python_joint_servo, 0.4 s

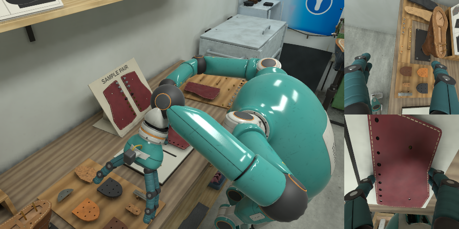R joints 111 23 -70 93 -89 94 -1, 401 91 858, -8 -1 -100, 8 -100 0, 113, tips 0 -66 146, 12 62 148, -12 66 148. L joints 117 147 -62 119 -94 104 -6, 244 625 1129, 20 54 -82, 98 -7 19, 126, tips 0 75 145, 12 -74 147, -12 -74 147. Torso joints 391. Base. Camera -18 894 1611, 37 -72 -58, -89 -46 0
right.servo_j([1.934, 0.409, -1.225, 1.629, -1.555, 1.646, -0.018])
right.gripper.move(0.113)
right.move_thumb(0.000, -0.066, 0.146)
right.move_index(0.012, 0.062, 0.148)
right.move_middle(-0.012, 0.066, 0.148)
left.servo_j([2.041, 2.557, -1.078, 2.075, -1.635, 1.819, -0.097])
left.gripper.move(0.126)
left.move_thumb(0.000, 0.075, 0.145)
left.move_index(0.012, -0.074, 0.147)
left.move_middle(-0.012, -0.074, 0.147)
torso.move(0.391)
base.move(0.000, 0.000, 0.000)

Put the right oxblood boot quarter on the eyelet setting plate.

right.servo_j([1.933, 0.410, -1.224, 1.630, -1.555, 1.644, -0.019])
right.gripper.move(0.117)
right.move_thumb(0.000, -0.068, 0.146)
right.move_index(0.012, 0.064, 0.148)
right.move_middle(-0.012, 0.068, 0.148)
